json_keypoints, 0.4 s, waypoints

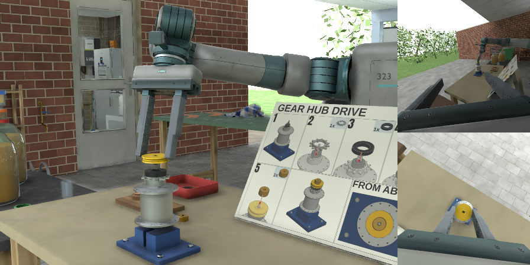R 717 -351 191, 34 4 -94, 14 -99 0, 50. L 652 356 302, 35 -93 -10, -93 -35 4, 128. Base. Camera 1398 176 333, -84 -53 -12, -53 85 -1
{"right": {"points": [676.5, -356.7, 303.3, 712.4, -316.7, 190.4, 722.2, -386.3, 190.7]}, "left": {"points": [610.3, 467.4, 314.0, 583.0, 329.5, 304.3, 721.3, 381.8, 299.0]}, "base": [0.0, 0.0, 0.000]}

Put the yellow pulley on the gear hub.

{"right": {"points": [677.2, -358.3, 287.6, 713.5, -322.3, 174.9, 721.8, -382.2, 174.7]}, "left": {"points": [610.2, 467.4, 313.9, 583.0, 329.4, 304.2, 721.3, 381.8, 299.1]}, "base": [0.0, 0.1, 0.001]}
